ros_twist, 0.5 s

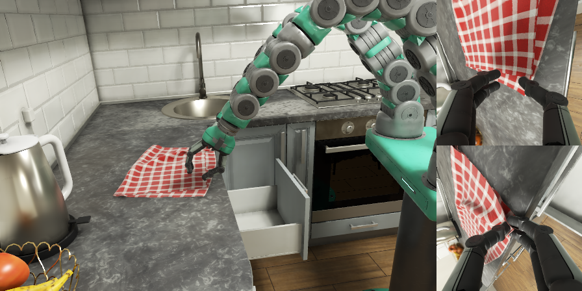R 756 -98 867, 54 40 -74, -59 -45 -67, 0, tips 0 -5 146, 12 5 146, -12 3 148. L 760 205 907, 57 2 -82, -82 -4 -57, 30, tips 0 24 146, 12 -23 146, -12 -23 147. Camera 598 1085 1324, 11 -93 -36, -99 -9 -6

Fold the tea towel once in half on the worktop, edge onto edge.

right_twist: {linear: {x: 0.000, y: 0.000, z: 0.000}, angular: {x: 0.00, y: 0.00, z: 0.00}}
right_gripper: {position: 0.000}
right_thumb: {thumb_x: 0.000, thumb_y: 0.000, thumb_z: 0.000}
right_index: {index_x: 0.000, index_y: 0.000, index_z: 0.000}
right_middle: {middle_x: 0.000, middle_y: 0.000, middle_z: 0.000}
left_twist: {linear: {x: 0.004, y: 0.007, z: -0.004}, angular: {x: 0.00, y: 0.00, z: 0.00}}
left_gripper: {position: 0.030}
left_thumb: {thumb_x: 0.000, thumb_y: 0.000, thumb_z: 0.000}
left_index: {index_x: 0.000, index_y: 0.000, index_z: 0.000}
left_middle: {middle_x: 0.000, middle_y: 0.000, middle_z: 0.000}
